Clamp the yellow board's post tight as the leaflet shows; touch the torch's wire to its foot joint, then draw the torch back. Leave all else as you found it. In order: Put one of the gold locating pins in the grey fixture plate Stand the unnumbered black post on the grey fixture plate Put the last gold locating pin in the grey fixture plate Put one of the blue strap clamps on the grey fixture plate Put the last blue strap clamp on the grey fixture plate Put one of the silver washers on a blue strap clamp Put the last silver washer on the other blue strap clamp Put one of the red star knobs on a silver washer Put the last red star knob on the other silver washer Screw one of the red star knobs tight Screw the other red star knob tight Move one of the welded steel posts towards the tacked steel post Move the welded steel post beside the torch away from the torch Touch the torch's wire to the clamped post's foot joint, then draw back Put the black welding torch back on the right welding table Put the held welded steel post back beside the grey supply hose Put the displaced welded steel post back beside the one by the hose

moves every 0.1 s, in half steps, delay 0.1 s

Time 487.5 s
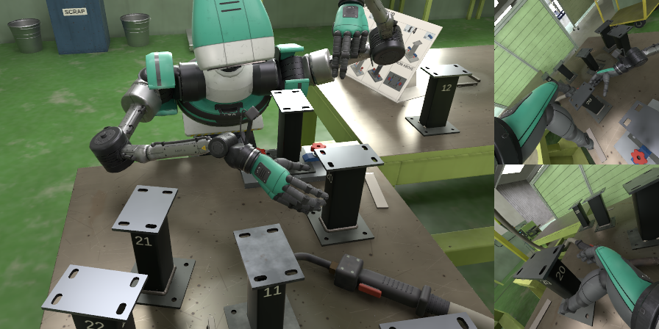C534 R538645454591538520521501402096t515488623i521606624m504606625r488607621l472605602e413652498 L555594499498599489517511598096t515512623i524394624m507394625r490460566l479461560e604605572

hold
hold
R498496500
hold
hold
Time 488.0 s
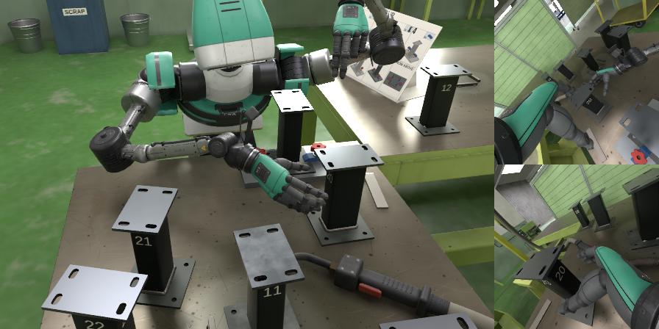C534 R538645454591538520521501402096t515488623i521606624m504606625r488607621l472605602e413652498 L555594499498599489517511598096t515512623i524394624m507394625r490460566l479461560e604606572

hold
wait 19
R528508503500502500500
R555516506
R573516510
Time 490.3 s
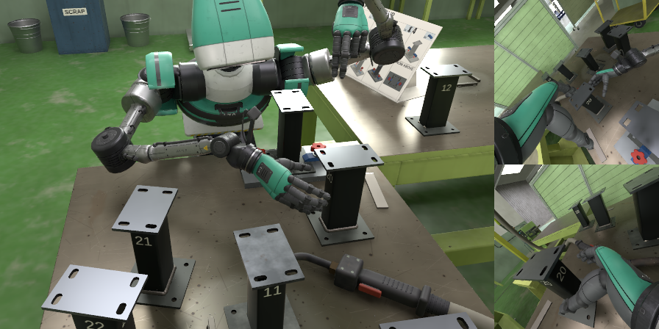C534 R543647454591538519520501402096t515488623i521606624m504606625r488607621l472605602e418653498 L555594499499599489517511598096t515512623i524394624m507394625r490460566l479461560e604605572

R571508511
R563500513e557498496
R553500513e547496498
R531498509e529496499
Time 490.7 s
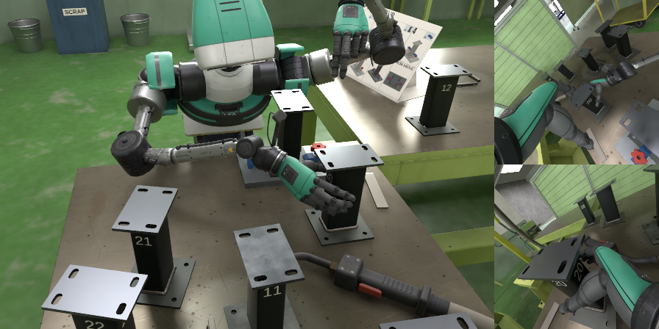C534 R556648456591538519520501402096t515488623i521606624m504606625r488607621l472605602e429653497 L555594499499599489517511598096t515512623i524394624m507394625r490460566l479461560e604605572

R513502503500502500500
R500500500
hold
hold
